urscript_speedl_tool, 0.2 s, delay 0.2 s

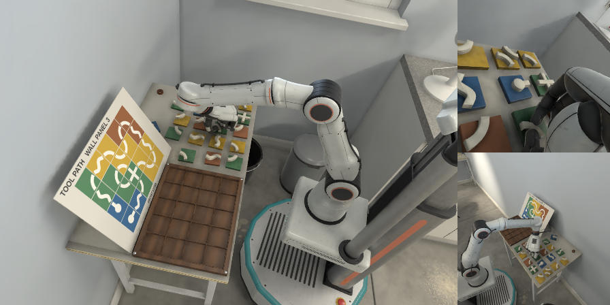R 64 922 875, 5 100 3, 84 -6 55, 0, tips 25 51 155, 26 79 156, 9 62 91, -14 58 82, -31 59 74. Base. Camera 930, 9 77 63, 99 -11 0

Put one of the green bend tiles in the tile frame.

speedl(in_tool([-0.014, -0.015, -0.099, 0.00, 0.01, -0.17]), a=5)
rq_move(255)
set_thumb([0.000, 0.000, 0.000])
set_index([0.000, 0.000, 0.000])
set_middle([0.000, 0.006, -0.005])
set_ring([0.002, 0.007, -0.005])
set_little([0.000, 0.000, 0.000])
set_base([0.000, 0.000, 0.00])
